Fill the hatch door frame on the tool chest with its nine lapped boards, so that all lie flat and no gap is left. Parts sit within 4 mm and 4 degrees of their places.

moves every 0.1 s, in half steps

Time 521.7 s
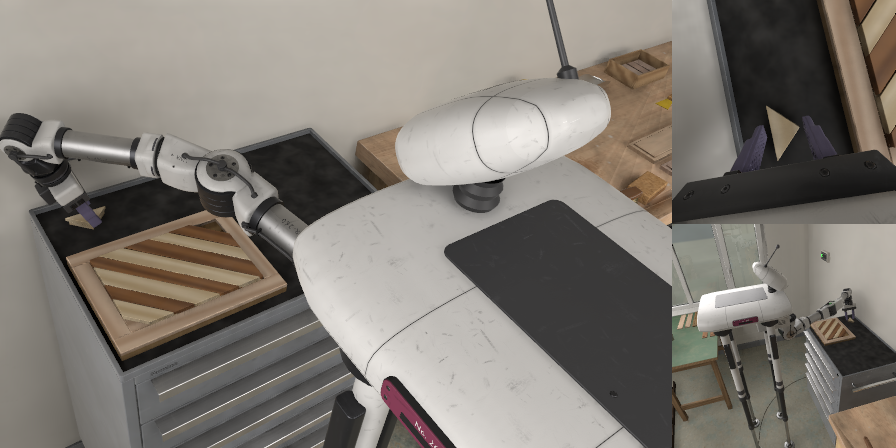C542 R410742513533591523557500417051e478685477

R500508500
R500504500
hold
R500500500500500500460
R500500500500500500460
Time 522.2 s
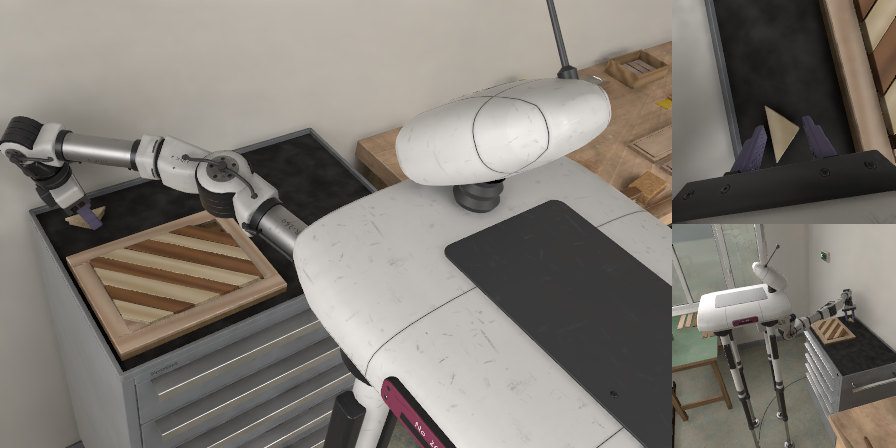C542 R410743513533591523557500418051e478686477

R500500500500500500460
hold
R500500500500500500460
hold
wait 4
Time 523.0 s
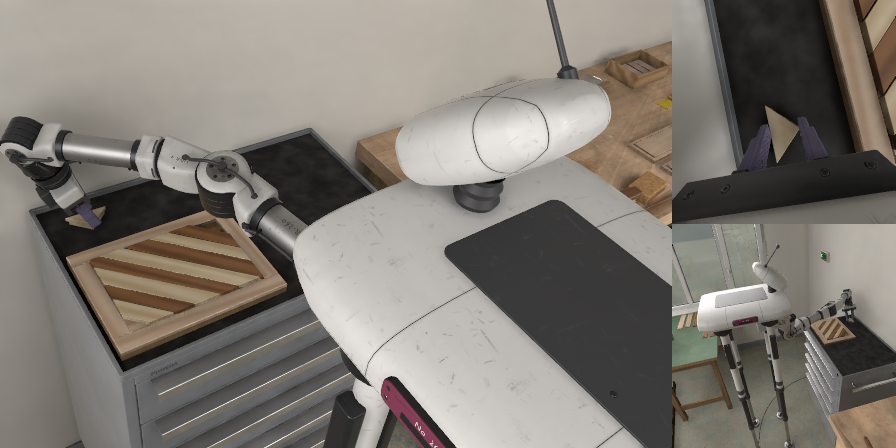C542 R410743513533591523557500418039e478686477

R500486500
R500472500
R500452500
R500448500
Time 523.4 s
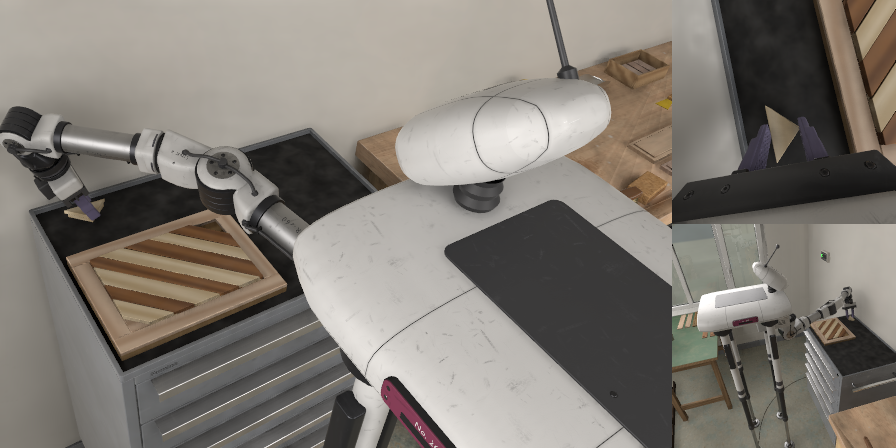C542 R410737513533591523556500417039e478683477

R500460500
hold
hold
hold
